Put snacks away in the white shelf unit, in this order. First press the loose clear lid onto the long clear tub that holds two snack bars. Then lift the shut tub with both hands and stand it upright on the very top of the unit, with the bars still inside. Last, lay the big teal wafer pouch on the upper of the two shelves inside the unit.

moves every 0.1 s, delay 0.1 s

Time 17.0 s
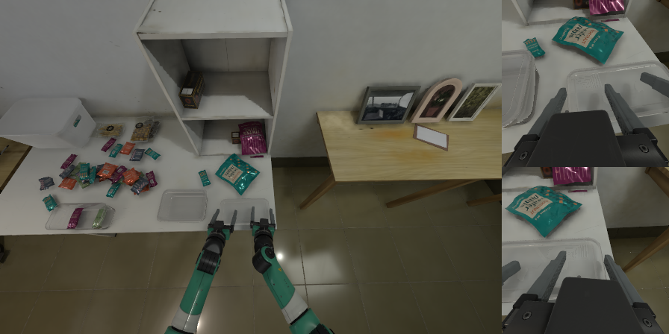C563 R514690296503563578599507490070e541629200 L474689293510563577599493493069e453630191 E500563

R514454487 L520455487501503500500
R513462488 L519463488
R510471491 L516472491
R506482494 L511483495
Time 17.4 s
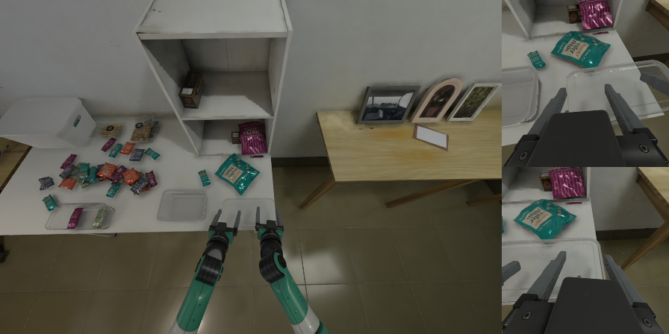C563 R519675291504563578599507490070e547630192 L480675289511563577599493491069e451631185 E500563

hold
L504497499
hold
R497499501
hold
B500503500
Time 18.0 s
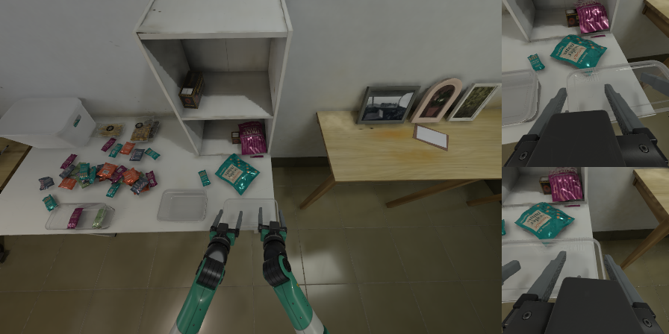C563 R521672290504563578599507489070e549631189 L481672288512563577599493491069e451631185 E500563

B500509500
B500516500
B500523500
B500530500
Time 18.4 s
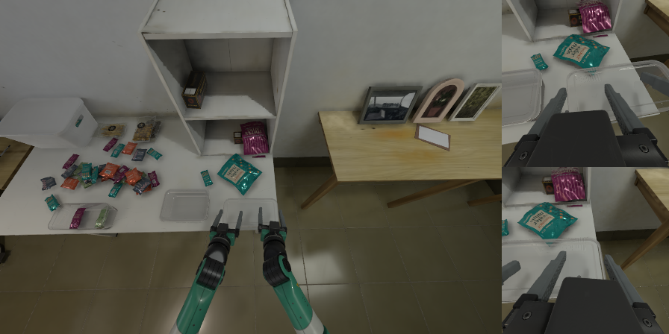C563 R521672290504563578599507489070e550631189 L481672288512563577599493491069e452631185 E500563

B500536500
B500541500
B500547500
B500552501
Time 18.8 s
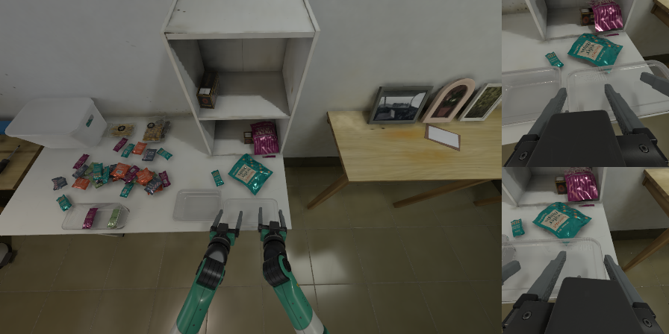C563 R521672290504563578599507489070e551631189 L481672288512563577599493491069e453631185 E500563

B500557501
B500561500
B500566500
B500569500
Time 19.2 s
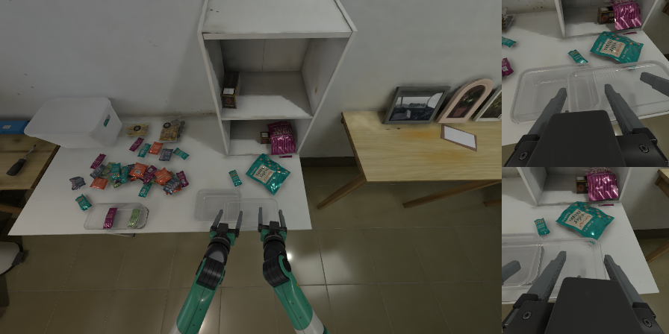C563 R521672290504563578599507489070e552631189 L481672288512563577599493491069e454631185 E500563

B500572501
B500574500
B499576500
B499577500
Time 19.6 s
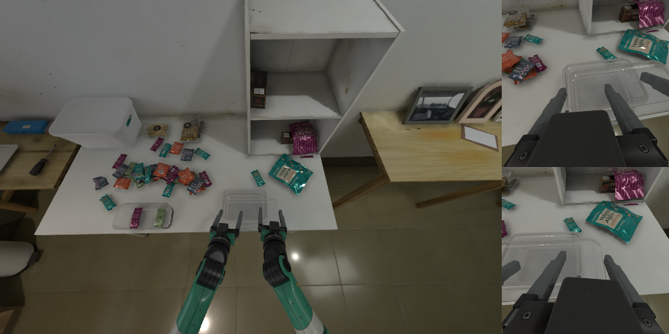C563 R521672290504563578599507489070e552631189 L481672288512563577599493491069e455631184 E500563

B500577501
B500577501
B500577500
B500576500
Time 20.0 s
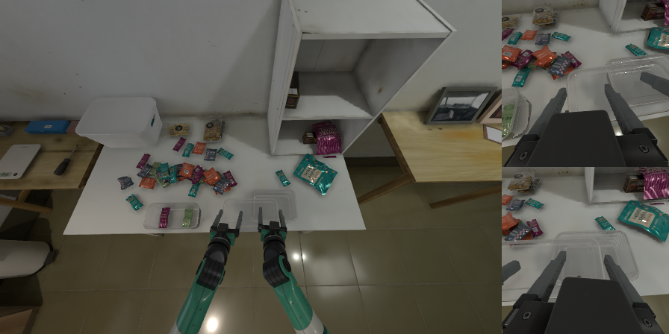C563 R521672290504563578599507489070e552631189 L481672288512563577599493491069e455631184 E500563

B500574500
B500571501
B500568501
B500565500
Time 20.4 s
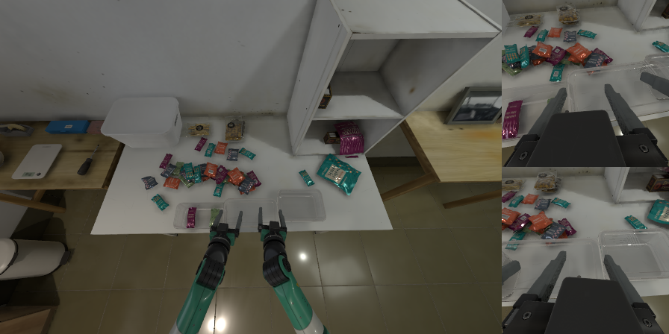C563 R521672290504563578599507489070e552631189 L481672288512563577599493491069e454631185 E500563

B500561500
B500556500
B500551500
B500546500
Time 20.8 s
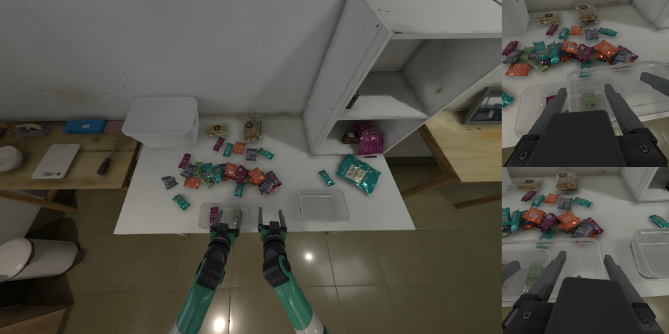C563 R521672290504563578599507489070e551631189 L481672288512563577599493491069e453631185 E500563

B500540500
B500534501
B500528500
B500522500
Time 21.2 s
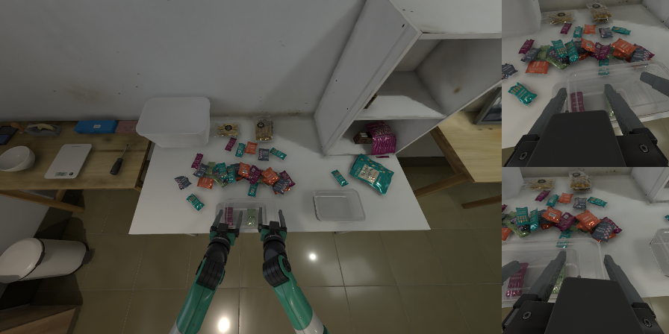C563 R521672290504563578599507489070e550631189 L481672288512563577599493491069e452631185 E500563

B500515500
B500508500
hold
hold
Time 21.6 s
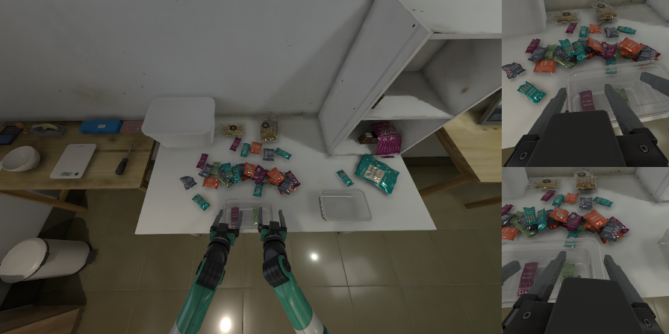C563 R521672290504563578599507489070e549631189 L481672288512563577599493491069e451631184 E500563

hold
hold
hold
R490502498 L496503498
R484505496 L490506496
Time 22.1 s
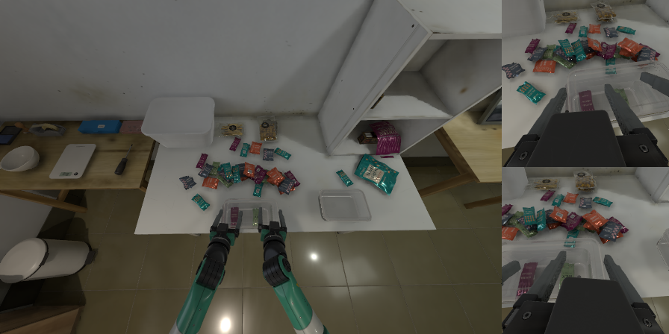C563 R521672290504563578599507489070e548631189 L481672288512563577599493491069e451631185 E500563

R483509496 L489510495
R487511497 L493511496
R493508499 L499508498
hold
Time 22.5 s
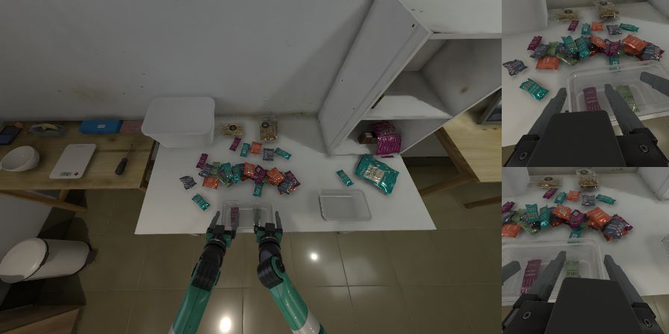C563 R517675289504563578599507489070e548630190 L478675287512563577599493490069e450631182 E500563

L502501500
hold
hold
R497502500 L503502500
R498504500 L504505499500500500500
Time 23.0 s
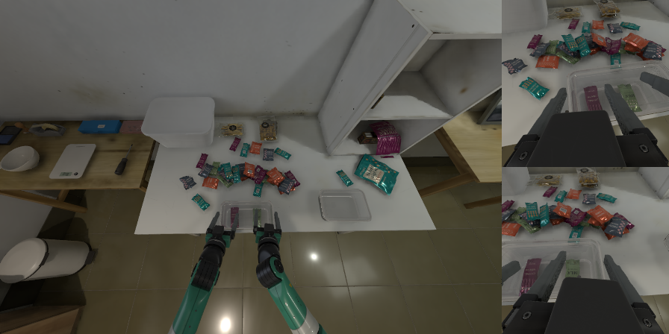C563 R517676289504563578599507489070e547630190 L477676287512563577599493490069e450631182 E500563

R498506501 L504507499
R498507501 L504508500
R497507501 L503508500
R497507500 L503507500
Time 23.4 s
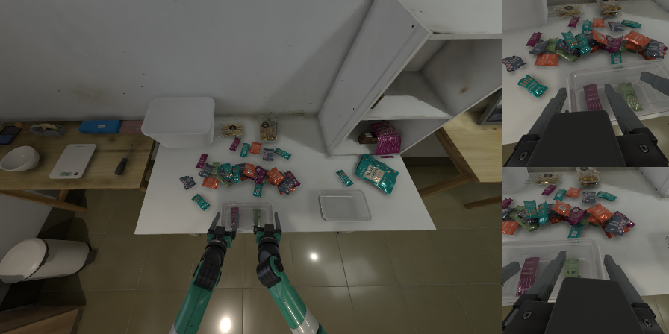C563 R517679289504563578599507489070e547630191 L478679287511563577599493491070e450631182 E500563

hold
R497504499 L503504499
hold
hold
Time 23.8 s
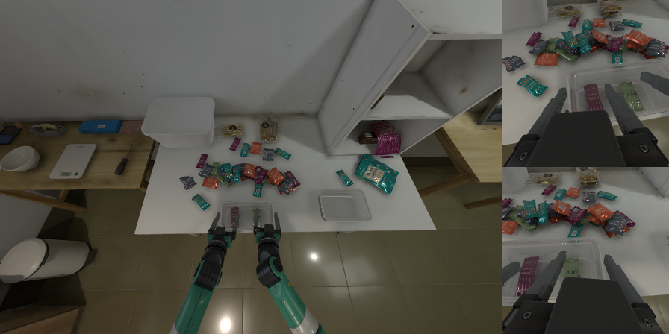C563 R517680289504562578599507489070e547630191 L477680287511562578599494491069e450631182 E500563

R502496496500496500495 L498496496500503499495
R506491492500493500500 L494490493500504500500
R508489487501487499500 L492489488502507500500
R507492484503483498500 L494492486503510501500
R505495481504479497500 L495496483504512502500
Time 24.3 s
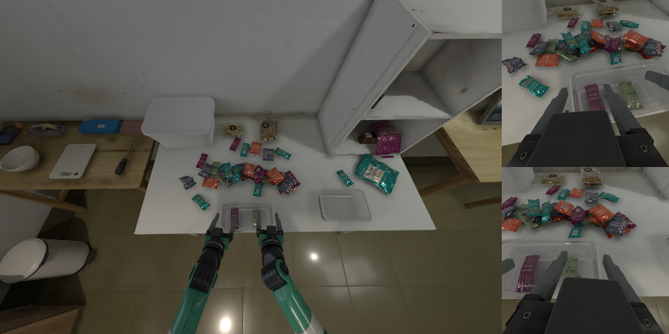C563 R518677287499562578600507496065e550631187 L476677285514562577599493488064e449630180 E500563

R504497479504478497500 L496497482504513502500
R504498478504477497500 L496498482505513502500
R503499478505477498500 L496499482505513502500
R502501479508478500500 L497501481507514500500
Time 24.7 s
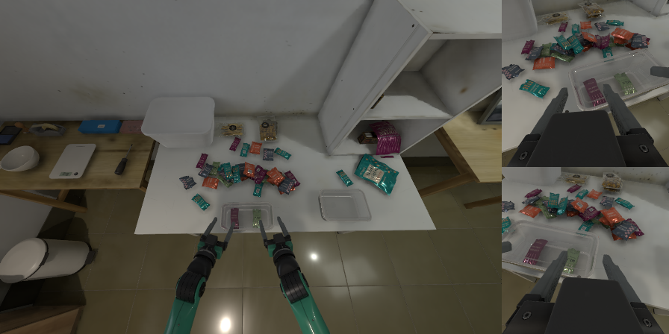C563 R520676280481559578598504522065e555630176 L474676279524559577596496473064e449629172 E500563

R501503480510480502500 L499504481509515498500
R500507483512483504500 L500508484511514496500
R500511486513486506500 L500512487513513494500
R499517492514489507500 L501517492514511493500
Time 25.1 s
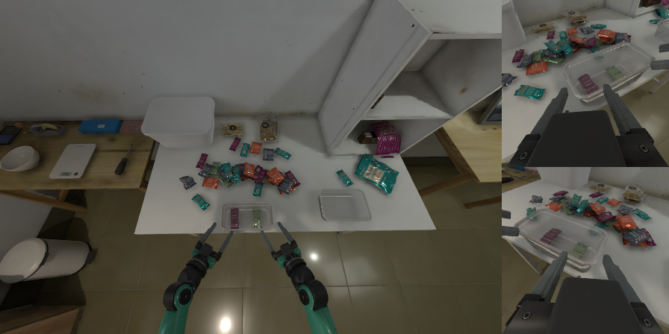C563 R521678273461552576589502545065e553629168 L474677273538551577590498457064e452628167 E500563

R498524498515493508500 L502524499516508492500
R497528504515496508500 L503528504515504492500
R498526510513498507500 L503527509513502493500
R498521514510499505500 L502522512510501495500
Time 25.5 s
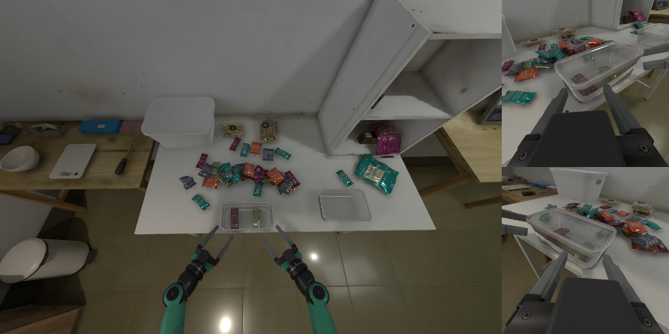C563 R520685271449535578584502554065e550630172 L475685271550534579585498447064e454630173 E500563

R497515517507500504500 L503516517507500497500
R495511518505500502500 L504511518504500498500
R492507513 L509507513
R490504507 L511504506
